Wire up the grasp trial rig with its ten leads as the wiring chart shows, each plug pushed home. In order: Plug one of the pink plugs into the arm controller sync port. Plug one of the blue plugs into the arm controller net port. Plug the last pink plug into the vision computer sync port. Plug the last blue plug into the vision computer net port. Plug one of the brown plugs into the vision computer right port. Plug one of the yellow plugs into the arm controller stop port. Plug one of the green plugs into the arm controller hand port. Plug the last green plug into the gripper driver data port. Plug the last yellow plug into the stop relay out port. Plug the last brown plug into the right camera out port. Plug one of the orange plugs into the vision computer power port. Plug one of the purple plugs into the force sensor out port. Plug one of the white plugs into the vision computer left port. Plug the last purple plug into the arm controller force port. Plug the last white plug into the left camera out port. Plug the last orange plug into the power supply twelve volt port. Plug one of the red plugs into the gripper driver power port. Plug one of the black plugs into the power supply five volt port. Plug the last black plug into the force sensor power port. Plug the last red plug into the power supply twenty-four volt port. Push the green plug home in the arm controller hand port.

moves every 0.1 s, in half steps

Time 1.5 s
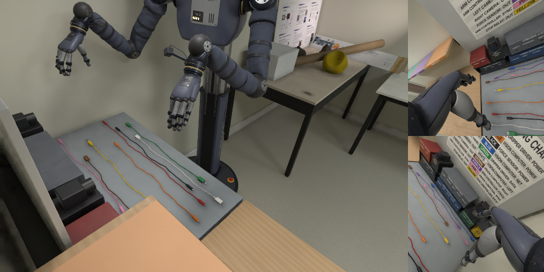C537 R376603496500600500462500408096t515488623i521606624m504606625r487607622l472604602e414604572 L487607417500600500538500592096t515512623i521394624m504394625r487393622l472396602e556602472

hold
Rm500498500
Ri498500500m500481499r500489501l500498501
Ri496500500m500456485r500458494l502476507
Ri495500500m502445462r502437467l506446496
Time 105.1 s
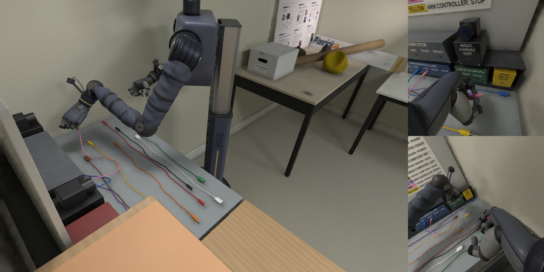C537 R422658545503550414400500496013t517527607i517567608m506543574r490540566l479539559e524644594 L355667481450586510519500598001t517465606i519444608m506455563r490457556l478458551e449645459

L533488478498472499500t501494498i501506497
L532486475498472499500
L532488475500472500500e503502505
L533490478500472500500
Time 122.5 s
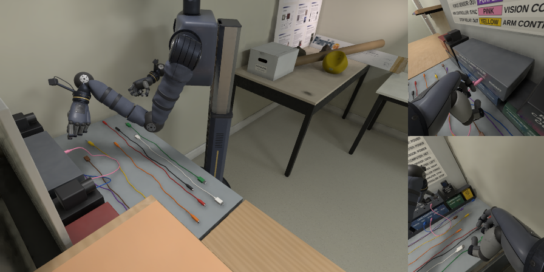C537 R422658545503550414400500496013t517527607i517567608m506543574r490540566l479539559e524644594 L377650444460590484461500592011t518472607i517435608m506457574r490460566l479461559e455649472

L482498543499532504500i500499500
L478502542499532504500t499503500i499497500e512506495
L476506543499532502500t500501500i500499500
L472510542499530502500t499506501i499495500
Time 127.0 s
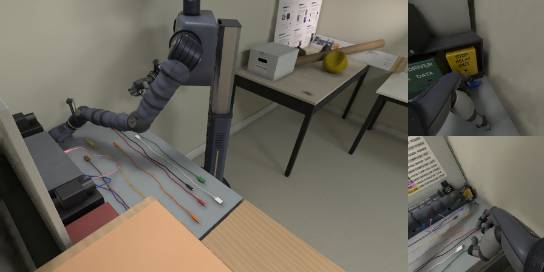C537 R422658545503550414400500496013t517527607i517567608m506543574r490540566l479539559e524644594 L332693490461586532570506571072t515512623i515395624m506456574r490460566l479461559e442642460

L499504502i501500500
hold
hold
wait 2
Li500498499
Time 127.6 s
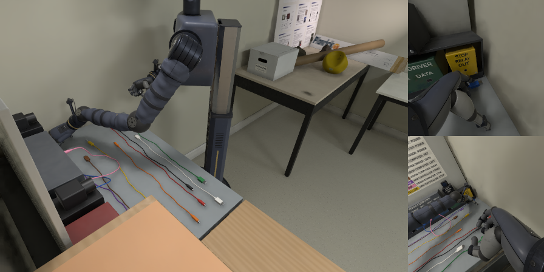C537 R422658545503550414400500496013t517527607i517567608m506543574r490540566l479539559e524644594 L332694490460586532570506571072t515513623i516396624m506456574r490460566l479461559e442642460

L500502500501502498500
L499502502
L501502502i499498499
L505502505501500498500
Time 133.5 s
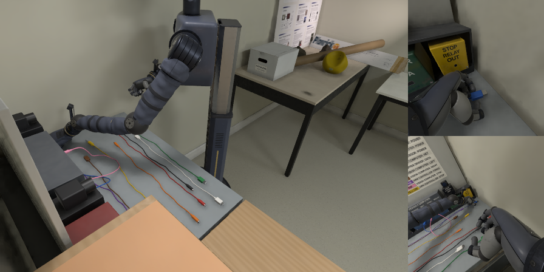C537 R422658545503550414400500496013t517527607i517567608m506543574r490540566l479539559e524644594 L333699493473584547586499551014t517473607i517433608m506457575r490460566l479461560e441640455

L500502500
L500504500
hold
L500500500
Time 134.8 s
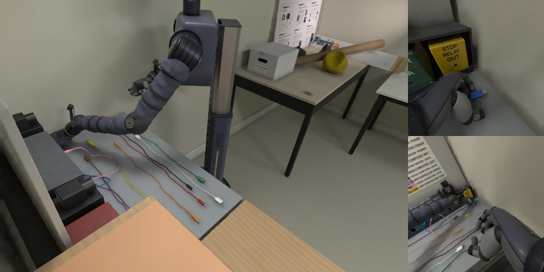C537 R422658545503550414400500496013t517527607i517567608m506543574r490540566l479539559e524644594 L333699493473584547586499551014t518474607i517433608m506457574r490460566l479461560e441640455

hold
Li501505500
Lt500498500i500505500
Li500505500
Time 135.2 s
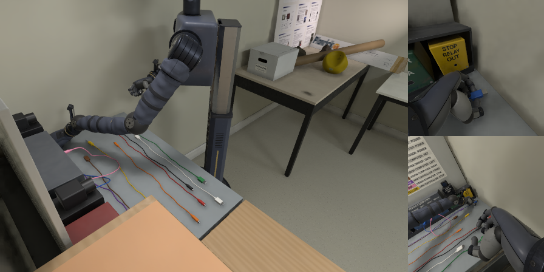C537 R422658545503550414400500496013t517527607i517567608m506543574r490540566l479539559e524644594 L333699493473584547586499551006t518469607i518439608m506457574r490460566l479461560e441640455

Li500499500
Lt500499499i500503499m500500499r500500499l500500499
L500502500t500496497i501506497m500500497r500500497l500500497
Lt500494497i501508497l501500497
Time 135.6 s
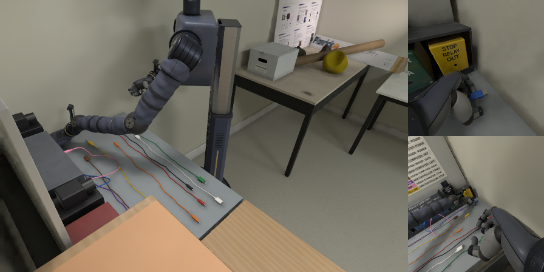C537 R422658545503550414400500496013t517527607i517567608m506543574r490540566l479539559e524644594 L333699493473584547586499551005t518469606i518440608m506457573r490460565l479461559e441640455

L500502500m500500497r500500497
Lm500500497r500500497l501499497
Lm500500497r500500497
Lm500500497r500500497
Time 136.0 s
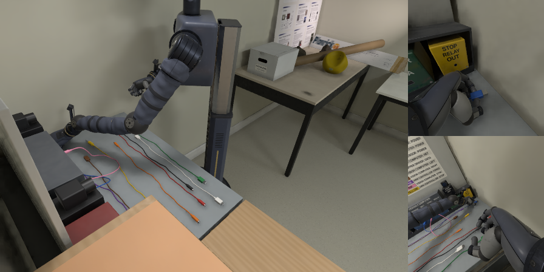C537 R422658545503550414400500496013t517527607i517567608m506543574r490540566l479539559e524644594 L333699493472584547586500551005t518468606i518440608m506457569r490460561l479460555e441640455

L500504500m500500497r500500497l500500498
Lm500500497l500500498
Lt500495497m500500497r500499497l500500498
hold
Lm500499498l500499498
hold
Lr499499499
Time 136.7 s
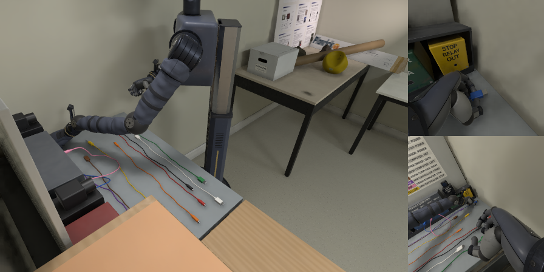C537 R422658545503550414400500496013t517527607i517567608m506543574r490540566l479539559e524644594 L333699493472584547586500551005t518467606i518440608m506456563r490459557l479459551e441640455

L500500500
L500494500
L502486499m500499499r500498499l500499500
L505472497t500498499i501505498
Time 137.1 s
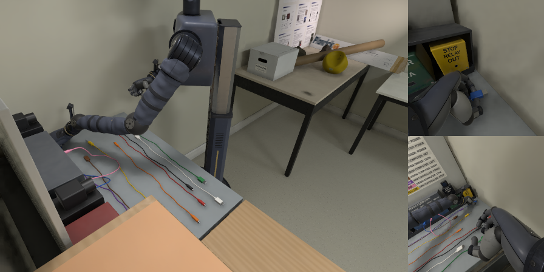C537 R422658545503550414400500496013t517527607i517567608m506543574r490540566l479539559e524644594 L333697493473584547586499551005t518467606i518440608m506455563r490457556l478459551e441640454

L507462498t500499499i501504499m500500501r500499501l500500501
L514454495500492500500m500501503r500501502l501501502
L521448491500482500500r500501502
L526448488500476500500t500498499i500505498
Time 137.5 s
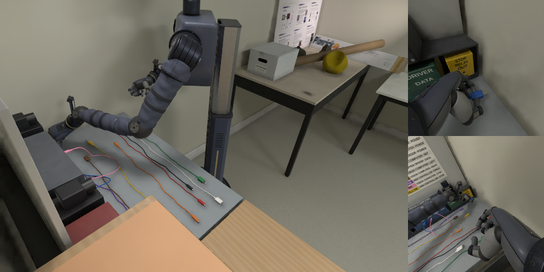C537 R422658545503550414400500496013t517527607i517567608m506543574r490540566l479539559e524644594 L337687491468584544581500559005t518468606i518440609m506456565r490458558l479459553e445642451

L528450487500474500500t500497498i500505497
L530454488500472500500i501506497m500500499r500500499
L530454488500472500500t500496498l500499499e522512504
L533458486500472500500t500495497i501507496m500499498r500499498
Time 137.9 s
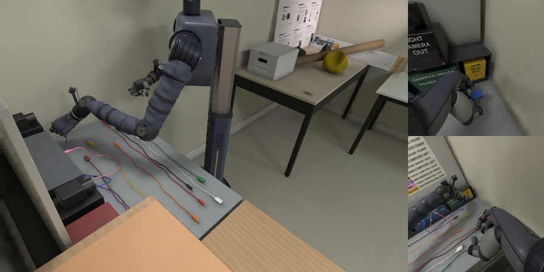C537 R422658545503550414400500496013t517527607i517567608m506543574r490540566l479539559e524644594 L343677488460584537567500574005t518468606i518440608m506456565r490458558l478459552e451645452

L533460484500472500500l500499499
L533462484501472498500l500500499
L533466484501472498500m500500499e507504504
L532470482500472500500e500498492
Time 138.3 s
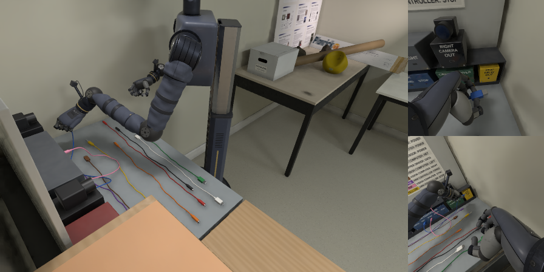C537 R422658545503550414400500496013t517527607i517567608m506543574r490540566l479539559e524644594 L351669483453584528550499587005t518468606i518440608m506455563r490457556l478458551e455647454

L531472479498472499500
L533474478501472498500e505502504
L535478478501472498500
L534480476498472499500
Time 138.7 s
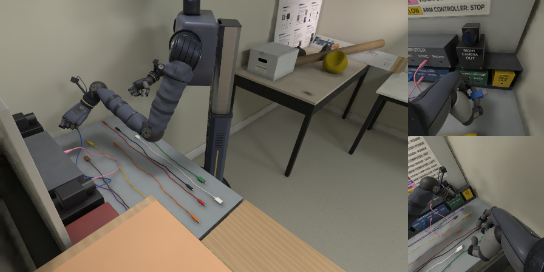C537 R422658545503550414400500496013t517527607i517567608m506543574r490540566l479539559e524644594 L358663478449584517531499595005t518468606i518440608m506455563r490457556l478459551e456648454

L532480475500472500500
L532478474501474498500
L532478474501474498500
L534478476498472499500
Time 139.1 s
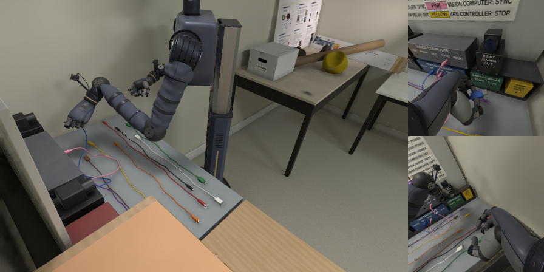C537 R422658545503550414400500496013t517527607i517567608m506543574r490540566l479539559e524644594 L365658472447584507511498599005t518467606i518440608m506455563r490457556l478459551e458649456

L534478476498472499500
L532478475501472498500
L532478475501472498500
L532478474498472499500
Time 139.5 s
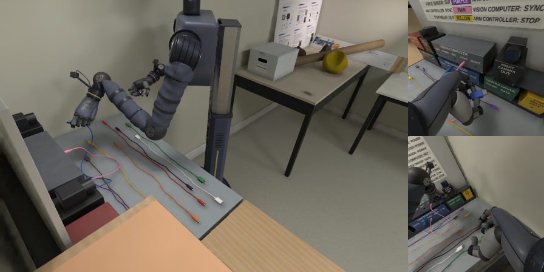C537 R422658545503550414400500496013t517527607i517567608m506543574r490540566l479539559e524644594 L372653466447584495490499599005t518467606i518440608m506455563r490457556l478459551e458650459

L530478473498472499500e506506531
L533480470500472500500t500496498r500500499e516512556
L536484468500472500500e520512564
L537492463499472498500t500495498e521508551
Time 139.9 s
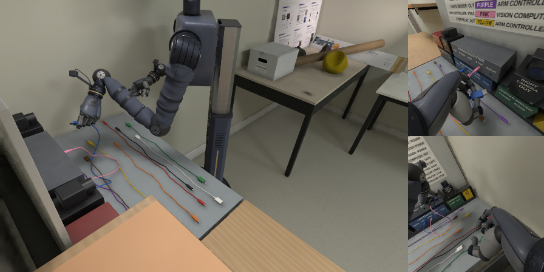C537 R422658545503550414400500496013t517527607i517567608m506543574r490540566l479539559e524644594 L380650459449585485469499595005t518468606i518440608m506455563r490457556l478459551e461652469

L537496456499474498500e519504538
L537500450500474500500e518504524
L535502447500476500500t500496498e517504513
L535504447498478499500t500497498i501506497
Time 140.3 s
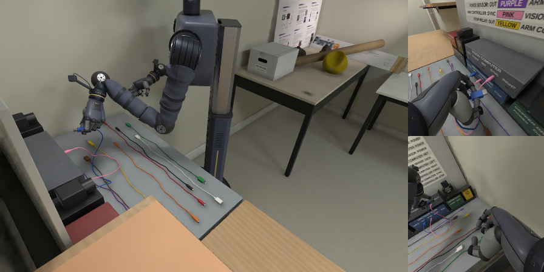C537 R422658545503550414400500496013t517527607i517567608m506543574r490540566l479539559e524644594 L388650447453585476452499588005t518468606i518440608m506455563r490457556l478459551e465653475

L533504447498478499500t500499499i501504498m500500501r500500501l501500501e512504501
L531506446498478499500m500501502r500501502l501500502
L531508446500478500500m500501503r500501503l501501502
L531508446500478500500
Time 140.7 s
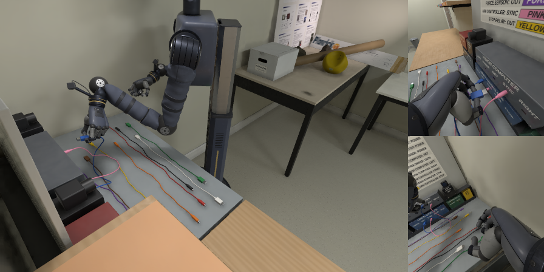C537 R422658545503550414400500496013t517527607i517567608m506543574r490540566l479539559e524644594 L396651435458585468438499579005t518468606i518440608m506456565r490458558l479459553e468653474

L529512446500478500500
L519520447498482499500
L502530449499486498500
L486532459501492498500
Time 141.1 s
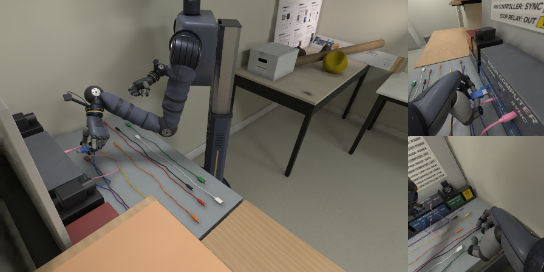C537 R422658545503550414400500496013t517527607i517567608m506543574r490540566l479539559e524644594 L398656424463585463429500570005t518468606i518440608m506456566r490458559l479460553e468654471

L477530471m500500501l500500501
L479522480t500498499i501505498
L485516488t500499499i501504498
L493508494
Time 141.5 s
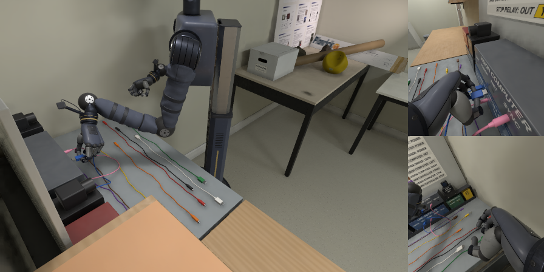C537 R422658545503550414400500496013t517527607i517567608m506543574r490540566l479539559e524644594 L394661420463585463429500570005t518468606i519440608m506456567r490458559l479460554e466653470

hold
L500500500
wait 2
L498498499501498498500
L496498499501498496500
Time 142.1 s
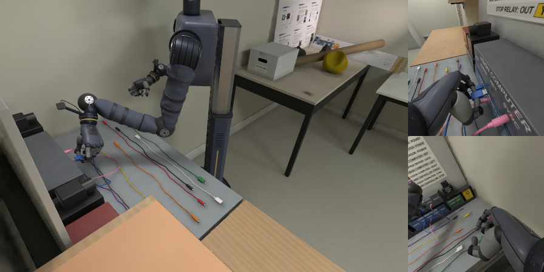C537 R422658545503550414400500496013t517527607i517567608m506543574r490540566l479539559e524644594 L394661420464585463428500570005t518468606i519440608m506456567r490458559l479460554e465653469

L494496498502496492500
L495496496501496488500
L495496496501496488500
L494496498503496488500
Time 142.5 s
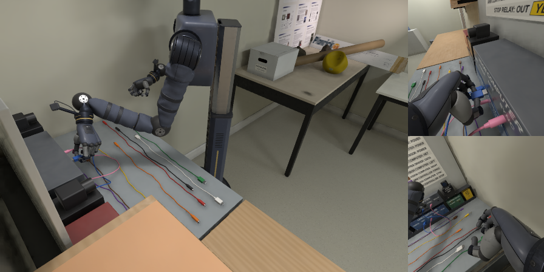C537 R422658545503550414400500496013t517527607i517567608m506543574r490540566l479539559e524644594 L393660419471588463427505568005t518468606i519440608m506456567r490458559l479460554e461651469

L494498498503496490500
L496498499502498492500
L498500499
hold
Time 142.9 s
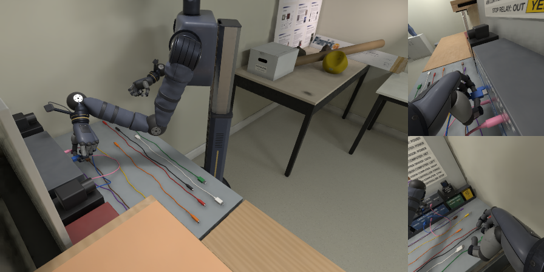C537 R422658545503550414400500496013t517527607i517567608m506543574r490540566l479539559e524644594 L393660419477590464426508567005t518468606i519440608m506456567r490458559l479460554e457650468

hold
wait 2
L501500498
L501502496
hold
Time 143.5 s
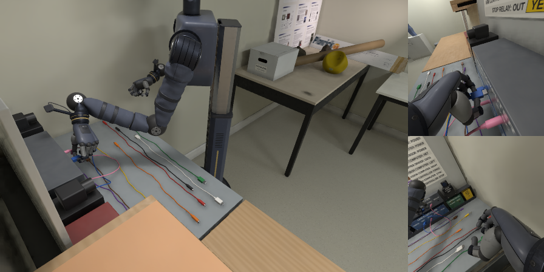C537 R422658545503550414400500496013t517527607i517567608m506543574r490540566l479539559e524644594 L393660418477590464426508567005t518468606i519440608m506456567r490458559l479460554e457650468

L501502498
hold
L499500498
L497500495
hold
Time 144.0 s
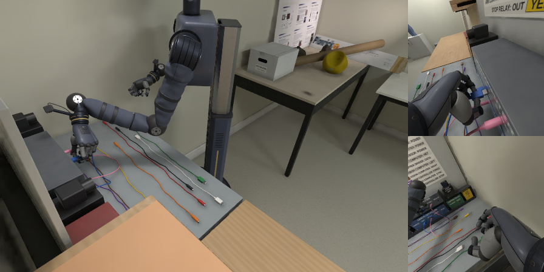C537 R422658545503550414400500496013t517527607i517567608m506543574r490540566l479539559e524644594 L392661418477590464426508567005t518468606i519440608m506456567r490458559l479460554e457650467

L499500498
L497500497
L497500497
L497500497
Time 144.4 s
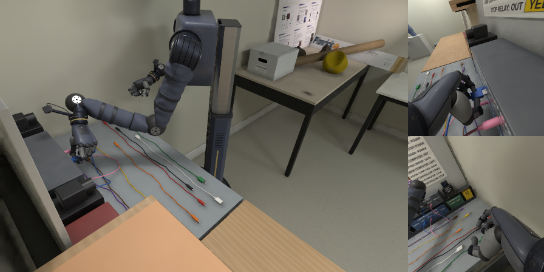C537 R422658545503550414400500496013t517527607i517567608m506543574r490540566l479539559e524644594 L392661417477590464426508567005t518468606i519440608m506456567r490458559l479460554e457650467

hold
L497500495t500498499
L495500495i500505497
L500500500t501497499i501506497m500500498r500500499l500499499
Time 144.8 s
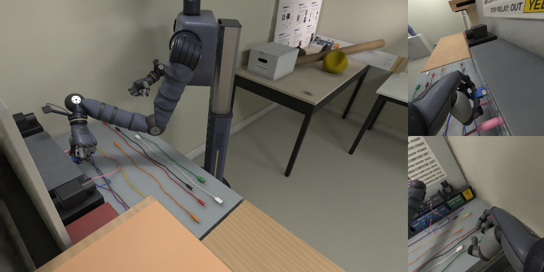C537 R422658545503550414400500496013t517527607i517567608m506543574r490540566l479539559e524644594 L391661417477590464426508567005t517468606i518440608m506456567r490458559l479460554e456650467

Lr500499498l500499498
Lm500500497
Lm500499498r500499498
Ll500500499
hold
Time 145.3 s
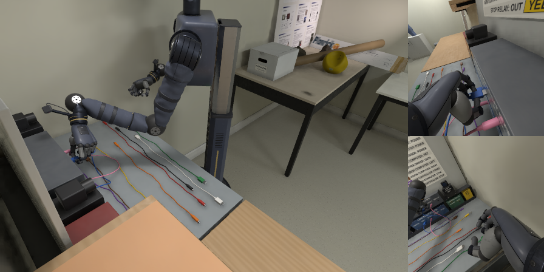C537 R422658545503550414400500496013t517527607i517567608m506543574r490540566l479539559e524644594 L392661417477590464426507567005t518468606i519440608m506455563r490457556l478459551e457650467

hold
Lt500496498
Li500507496
hold
hold
Lm500500499
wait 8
L499500498
hold
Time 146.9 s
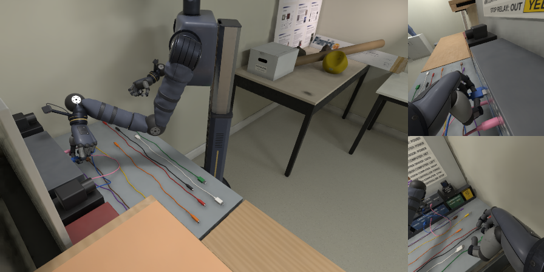C537 R422658545503550414400500496013t517527607i517567608m506543574r490540566l479539559e524644594 L392661417477590464426508567005t518468606i518440608m506455562r490457556l478459551e456650467

L497500497
L495500495t501495498i502508496
Lt501494497i502509495
L495500495t501493497i502510495
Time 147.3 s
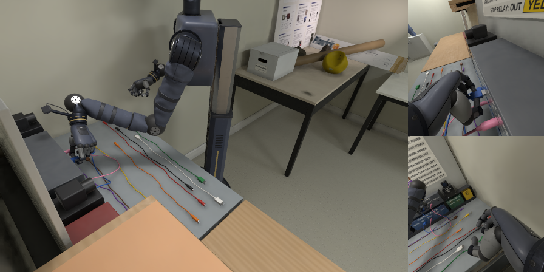C537 R422658545503550414400500496013t517527607i517567608m506543574r490540566l479539559e524644594 L391661417477590464426508567005t517468606i518440608m506455562r490457556l478459551e456650467

L493500494t502491496i502511493
L494500492t502490496i502512493
L494500492i502513493
L494500492
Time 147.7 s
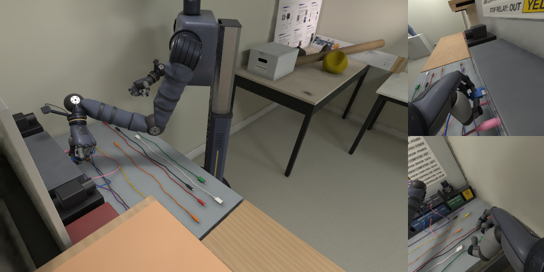C537 R422658545503550414400500496013t517527607i517567608m506543574r490540566l479539559e524644594 L391661416477590464426507567005t517467606i518440608m506455562r490457556l478459551e456650467

L492500492
hold
L492500492
hold
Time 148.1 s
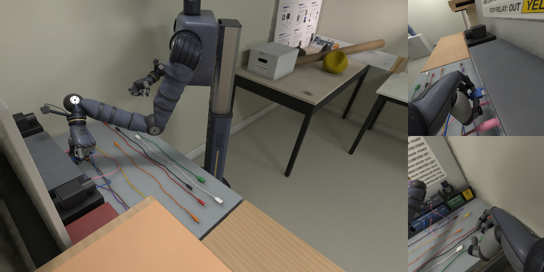C537 R423658545503550413400500496013t517527607i517567608m506543574r490540566l479539559e524644594 L391661416477590464426507567005t516467606i518440608m506455562r490457556l478459551e455649467

L490500491
L490500491
L491500489
L491500489
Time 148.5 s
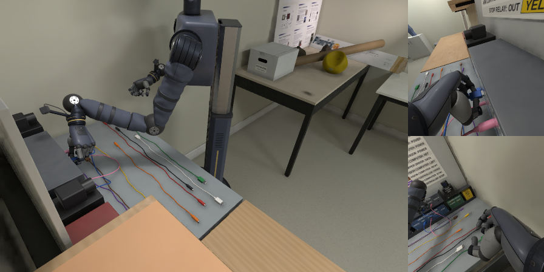C537 R423658545503550413400500496013t517527607i517567608m506543574r490540566l479539559e524644594 L390661416477590464426507567005t516467606i518440608m506455562r490457556l478459551e455649466

L488500491
L488498491
L488498491
L490500491
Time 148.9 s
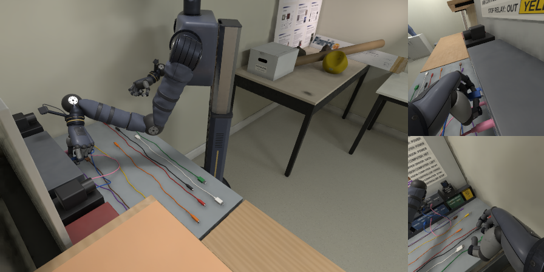C537 R423658545503550414400500496013t517527607i517567608m506543574r490540566l479539559e524644594 L390661415477590464426507566005t516467606i518440608m506455562r490457556l478459551e454649466

L491500489
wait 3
Lt505486493i504516489
Lt505485493i504517489
hold
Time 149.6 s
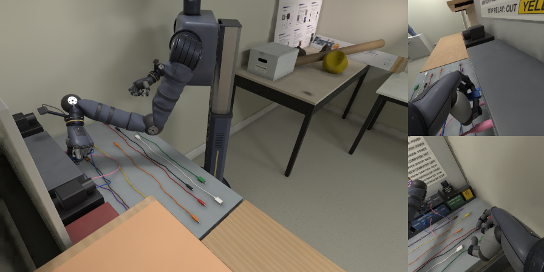C537 R423658545503550413400500496013t517527607i517567608m506543574r490540566l479539559e524644594 L389661415477590464426507566004t516467606i518440608m506455562r490457556l478459551e454649466

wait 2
L491498489
hold
L491500489
L489500489
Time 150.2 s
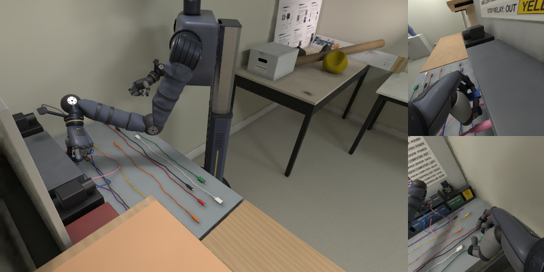C537 R423658545503550413400500496013t517527607i517567608m506543574r490540566l479539559e524644594 L389661415477590464426508566004t516467606i518440608m506455562r490457556l478459551e454649466

hold
L491500489
L491500489
hold
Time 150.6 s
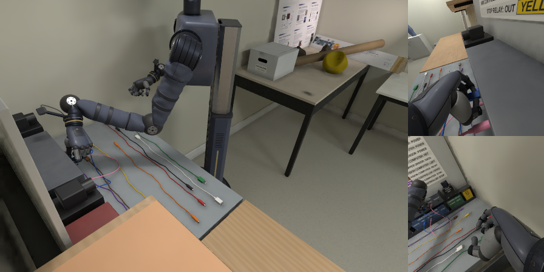C537 R423658545503550413400500496013t517527607i517567608m506543574r490540566l479539559e524644594 L389661414477590464426508566004t516467606i518440608m506455562r490457556l478459551e453648466

L489500489
Lt506485492
L487498488
hold
L487498486t503485492
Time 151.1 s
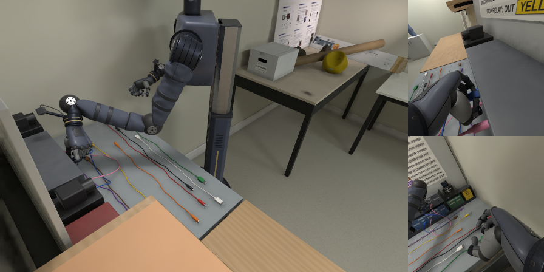C537 R423658545503550413400500496013t517527607i517567608m506543574r490540566l479539559e524644594 L388661414477590464426508566004t516467606i518440608m506455562r490457556l478459551e453648466

hold
hold
hold
L493498494
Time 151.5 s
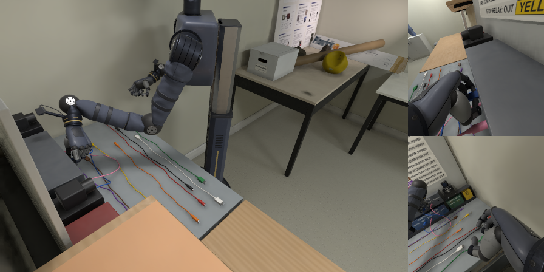C537 R423658545503550413400500496013t517527607i517567608m506543574r490540566l479539559e524644594 L388661414477590464426508566004t515467606i518440608m506455562r490457556l478459551e453648465

L497498497
L500498500500500500500
L503500503
L505498504
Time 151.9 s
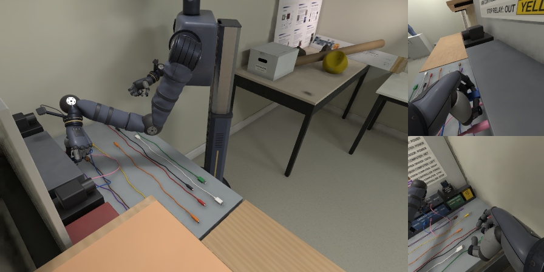C537 R422658545503550414400500496013t517527607i517567608m506543574r490540566l479539559e524644594 L388661414477590464425507566004t516467606i518441608m506455562r490457556l478459551e453649466

L505498505t503486493i503515491r499500499
Lt502488494i502513493l500499499
Lt502487493i503514492
Lt502485491i503516490
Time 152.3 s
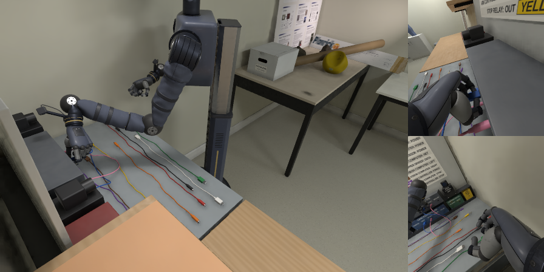C537 R422658545503550414400500496013t517527607i517567608m506543574r490540566l479539559e524644594 L389661414477590464426507566004t517467606i518441608m506455562r489457556l478458550e454649466

Lt502484491l501500500
L503498503
Li501517489
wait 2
L502498501t501492496i500509495
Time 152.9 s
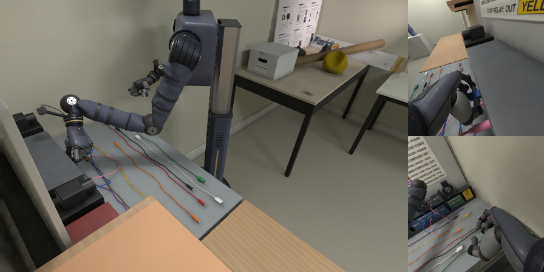C537 R422658545503550414400500496013t517527607i517567608m506543574r490540566l479539559e524644594 L389661414477590464425507566004t517467606i520441609m506455562r489457555l478458550e454649466

L500498500t501500500i501500500
Lt501502500i501499500
Lt501503500i501497500
Lt500504500i500497500
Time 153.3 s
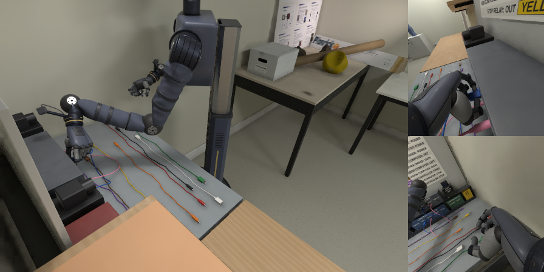C537 R422658545503550414400500496013t517527607i517567608m506543574r490540566l479539559e524644594 L389660415477590464426508566007t518469607i521439609m506455562r489457555l478458550e454649466

Lt499507500i499493499m500501503r500501502l500501501
Lt499504500i498494499m500501506r500502506l501503503
Lt500501500i498497499r500501504l500502504
L503492503t500499500i498500500m500500506r501503504l501502506
